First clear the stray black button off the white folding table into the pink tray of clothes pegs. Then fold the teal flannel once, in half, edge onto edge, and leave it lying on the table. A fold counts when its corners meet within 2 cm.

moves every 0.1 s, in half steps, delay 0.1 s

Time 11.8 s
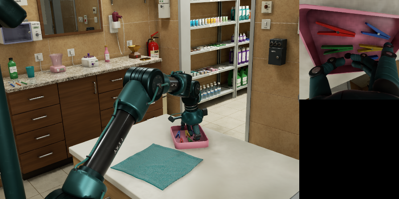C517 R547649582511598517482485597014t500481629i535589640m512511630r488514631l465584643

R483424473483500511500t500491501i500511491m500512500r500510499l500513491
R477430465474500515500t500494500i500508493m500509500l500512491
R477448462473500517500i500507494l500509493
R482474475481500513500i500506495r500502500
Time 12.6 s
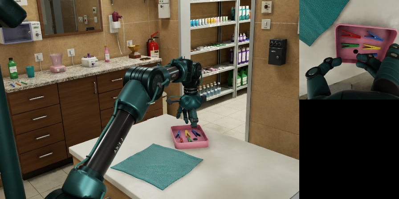C517 R542632574500600499483501599034t500472628i535600632m512525630r488525630l465602630

Rt500499502i500501499m500502502r500502502l500499500
Rt500489511i500493505m500512511r500512511l500493506
Rt500473518i500485511m500530517r500530517l500483512
Rt500459515i500478513m500537514r500537514l500476515
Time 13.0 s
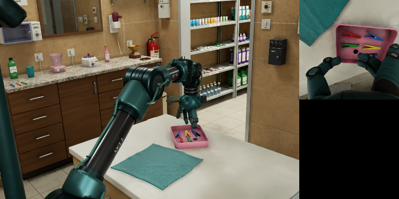C517 R542632574499600499483501599046t500468634i535596634m512532637r488532637l465599632

Rt500462508i500485508m500532506r500532506l500479512
Rt500473501i500493503l500486507
Rt500485498i500500499m500509499r500510499
Ri500503497m500506499r500506499l500497501
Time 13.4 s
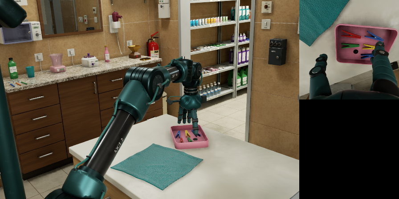C517 R542632574499600499483501599123t500428646i535574648m512569647r488569647l465576646

Ri500504497
R490500494500494500500t500503499i500498498m500496500r500496500l500496500
R470500486500484500500t500507500i500494498m500491500r500491500l500493500
R445498475500476500500t500509499i500491498m500488500r500489500l500491500
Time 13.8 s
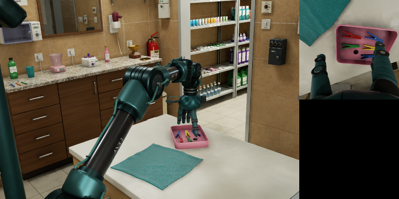C517 R540632573499600499481501598126t500427646i535571649m512570647r488570647l465571647

R425498468502472501500t500509499i500493498m500489500r500490500l500490500
R412498462502472501500t500508499i500493499m500490500r500490500l500490500
R403498457502472501500t500508499i500492499m500489499r500489499l500490499
R400498455502472501500t500507499i500491499m500489499r500489499l500490499
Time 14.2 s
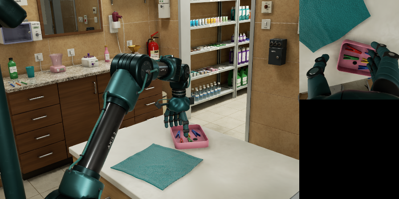C517 R523632566499600500461500592100t500437645i535559647m512555647r488555647l465557647

R397498455502472501500t500507500i500490500m500489500r500489500l500490500
R397500455502472501500t500508499i500489500m500489500r500490500l500489500
R397500455500472503500t500509499i500488500m500489500r500489500l500489500
R400502455500472503500t500510500i500489500m500488500r500488500l500488500
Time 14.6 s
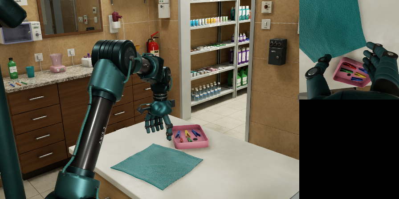C517 R503632557499600501444498583079t500445645i535546647m512542646r488543646l465545647

R400504455500472503500t500510500i500489500m500488500r500488500l500488500
R413520461502472501500t500510500i500489500m500490500r500489500l500488500
R434542470502472501500t500511500i500488500m500495500r500495500l500494500
R460556482499476502500t500511500i500495500m500496500r500496500l500495500
